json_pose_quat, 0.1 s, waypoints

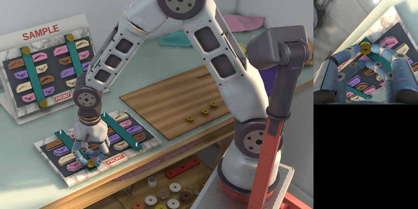R 724 139 47, 3 -6 -100, 93 38 0, 19, tips 19 -17 147, 18 18 147, -18 6 143, -18 -7 143. Base. Camera 94 1056 1051, 34 -73 -59, -89 -46 5
{"arm": {"position": [0.724, 0.139, 0.047], "rotation": [0.028, 0.557, 0.830, -0.018], "gripper": 0.019, "thumb": [0.019, -0.017, 0.147], "index": [0.018, 0.018, 0.147], "middle": [-0.018, 0.006, 0.143], "ring": [-0.018, -0.007, 0.143]}, "base": [0.000, 0.000, 0.000]}

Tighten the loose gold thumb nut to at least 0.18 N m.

{"arm": {"position": [0.717, 0.138, 0.047], "rotation": [0.022, 0.753, 0.658, -0.025], "gripper": 0.004, "thumb": [0.019, -0.007, 0.143], "index": [0.018, 0.003, 0.141], "middle": [-0.018, 0.003, 0.142], "ring": [-0.018, -0.005, 0.142]}}
